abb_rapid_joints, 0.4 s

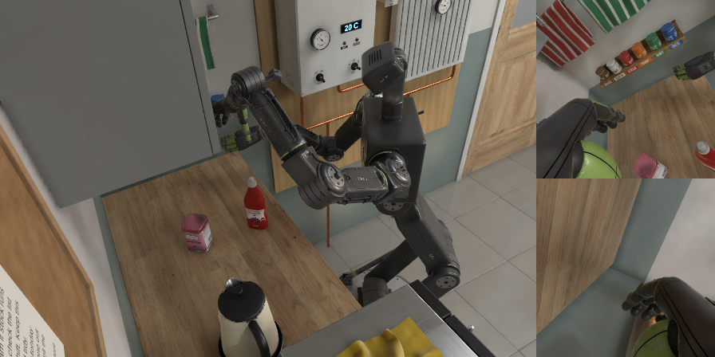R joints 29 17 -18 113 3 -66 -56, 606 -213 1061, 75 -55 -37, 58 82 -4, 66, tips 15 8 125, 21 88 126, 4 89 126, -12 89 122, -27 90 109. L joints 131 45 -83 78 114 -89 2, 470 204 1386, 4 -5 -100, -75 66 -7, 96, tips 15 12 123, 21 -106 124, 4 -106 125, -13 -107 122, -28 -104 102. Torso joints 466. Base. Camera 192 1170 2002, 16 -76 -62, -99 -13 -9
T_ROB_R: MoveAbsJ [28.6,16.6,-17.6,113.3,2.7,-66.5,-56.3], vmax, fine, tool0;
T_ROB_R: g_MoveTo 65.6;
T_ROB_R: Set_thumb [15.2,8.1,124.8];
T_ROB_R: Set_index [20.8,88.5,125.8];
T_ROB_R: Set_middle [4.4,89.0,125.8];
T_ROB_R: Set_ring [-12.0,89.2,121.8];
T_ROB_R: Set_little [-27.3,90.4,108.8];
T_ROB_L: MoveAbsJ [130.6,45.3,-82.8,77.6,114.4,-88.9,1.7], vmax, fine, tool0;
T_ROB_L: g_MoveTo 96.0;
T_ROB_L: Set_thumb [15.1,12.0,123.1];
T_ROB_L: Set_index [21.1,-105.7,124.2];
T_ROB_L: Set_middle [4.0,-106.2,125.3];
T_ROB_L: Set_ring [-12.5,-106.9,121.5];
T_ROB_L: Set_little [-28.1,-104.4,102.2];
Set_torso [466.2];
Set_base [0.0,0.0,0.0];

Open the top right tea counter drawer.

T_ROB_R: MoveAbsJ [26.3,19.7,-14.4,111.9,20.7,-69.1,-57.3], vmax, fine, tool0;
T_ROB_R: g_MoveTo 58.0;
T_ROB_R: Set_thumb [15.1,13.5,124.8];
T_ROB_R: Set_index [20.8,83.0,125.2];
T_ROB_R: Set_middle [4.4,85.3,125.8];
T_ROB_R: Set_ring [-12.2,85.8,121.8];
T_ROB_R: Set_little [-27.8,89.1,108.6];
Set_base [0.1,0.0,0.0];
